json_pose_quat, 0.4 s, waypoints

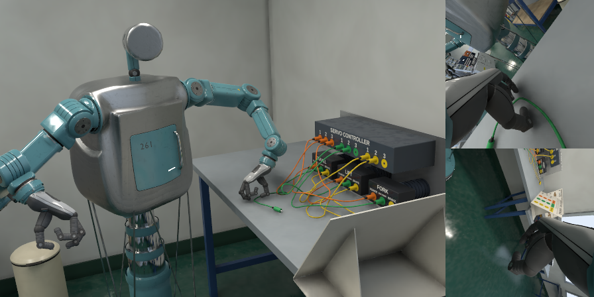R 371 -498 187, 38 -34 -86, 50 86 -12, 12, tips 17 28 107, 18 66 108, 6 44 74. L 283 332 1, 18 -10 -98, 49 87 0, 24, tips 16 -20 106, 16 -75 108, 7 -44 74. Base. Camera 1282 -916 653, -65 71 -26, 75 66 -7
{"right": {"position": [0.371, -0.498, 0.187], "rotation": [0.235, 0.236, 0.935, -0.125], "gripper": 0.012, "thumb": [0.017, 0.028, 0.107], "index": [0.018, 0.066, 0.108], "middle": [0.006, 0.044, 0.074]}, "left": {"position": [0.283, 0.332, 0.001], "rotation": [0.101, 0.253, 0.962, -0.025], "gripper": 0.024, "thumb": [0.016, -0.020, 0.106], "index": [0.016, -0.075, 0.108], "middle": [0.007, -0.044, 0.074]}, "base": [0.000, 0.000, 0.000]}

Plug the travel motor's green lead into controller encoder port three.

{"right": {"thumb": [0.017, 0.027, 0.106]}, "left": {"position": [0.283, 0.332, 0.027], "gripper": 0.022, "thumb": [0.016, -0.022, 0.106], "index": [0.016, -0.072, 0.108], "middle": [0.007, -0.044, 0.073]}}
